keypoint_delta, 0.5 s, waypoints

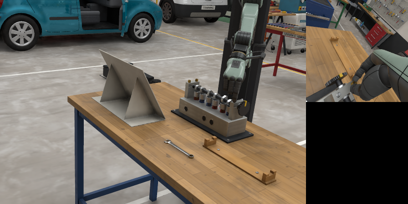R 384 504 1469, 1 100 -1, -40 0 -92, 0, tips 20 43 148, 24 69 150, 8 54 76, -14 51 67. Base. Camera 1549, 2 35 94, 100 -7 0

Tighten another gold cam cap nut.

R501500499508500495491500508t506522492i501480492m500500500r500500500 B500500500
